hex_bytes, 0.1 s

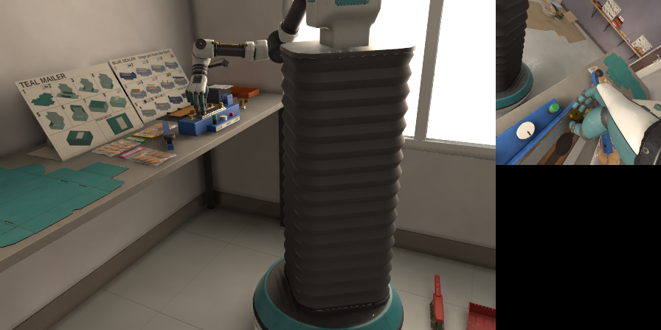R -197 412 1573, 0 100 1, -17 1 -99, 25, tips 14 27 124, 24 67 125, 6 67 125, -10 42 58, -22 41 52. Base. Camera 1277, -2 38 92, 100 5 0

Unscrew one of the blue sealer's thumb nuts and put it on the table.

8087F57FC80D802A49AC98008008008008008008008008008007F881E801803816800800800
